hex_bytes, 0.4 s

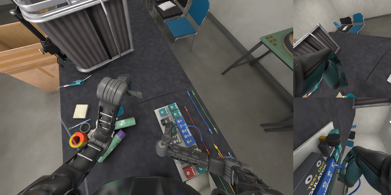R 223 782 57, 80 58 13, -16 0 99, 2, tips 18 34 106, 18 57 108, 6 45 63, -11 43 56. L -91 476 234, 0 100 0, 0 0 -100, 11, tips 18 -28 106, 18 -65 107, 6 -43 75, -10 -41 66. Base. Head 0 69. Camera 895, 0 93 36, 100 0 0

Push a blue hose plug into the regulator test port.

8EC5B783B5BD78468BFFF7EE7A18447EB853846800800800800800800800800800800800800E1B800800800800800800800800800800800800800800800800800
